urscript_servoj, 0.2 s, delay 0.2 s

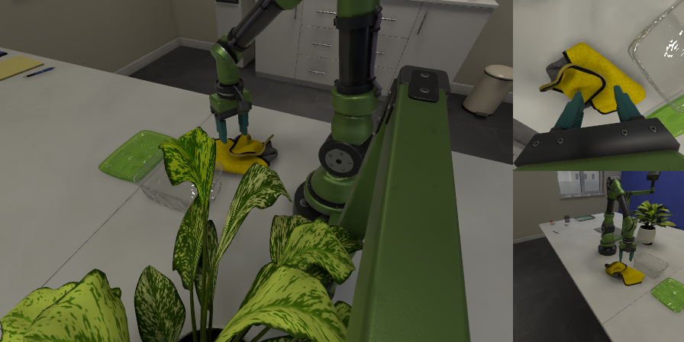R joints 9 6 -6 127 -14 55 2, 296 -76 111, 0 0 -100, 53 85 0, 55. Camera 12 426 548, 27 -64 -71, -92 -39 0
servoj([0.1572, 0.1106, -0.1008, 2.2153, -0.2361, 0.9545, 0.0376])
rq_move(106)

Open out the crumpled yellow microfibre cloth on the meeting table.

servoj([0.1622, 0.2330, -0.0955, 2.2673, -0.1559, 0.7494, 0.0782])
